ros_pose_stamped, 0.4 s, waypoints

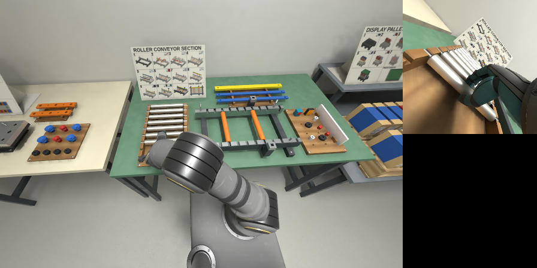R 412 312 839, 34 0 -94, 94 0 34, 25, tips 13 21 104, 20 58 106, 5 58 106. Base. Camera 11 154 1466, 57 -4 -82, -7 -100 0
pose: {position: {x: 0.4117, y: 0.3115, z: 0.8392}, orientation: {x: 0.697, y: 0.696, z: 0.121, w: 0.120}}
gripper: {position: 0.0246}
thumb: {thumb_x: 0.0128, thumb_y: 0.0205, thumb_z: 0.1044}
index: {index_x: 0.0204, index_y: 0.0576, index_z: 0.1055}
middle: {middle_x: 0.0052, middle_y: 0.0578, middle_z: 0.1056}
base: {forward: 0.0000, left: 0.0000, turn_left: 0.000}

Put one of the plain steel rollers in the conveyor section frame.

pose: {position: {x: 0.4117, y: 0.3115, z: 0.8392}, orientation: {x: 0.700, y: 0.693, z: 0.120, w: 0.122}}
gripper: {position: 0.0061}
thumb: {thumb_x: 0.0137, thumb_y: 0.0313, thumb_z: 0.1018}
index: {index_x: 0.0196, index_y: 0.0509, index_z: 0.1039}
middle: {middle_x: 0.0052, middle_y: 0.0518, middle_z: 0.1031}
base: {forward: -0.0002, left: -0.0003, turn_left: 0.000}
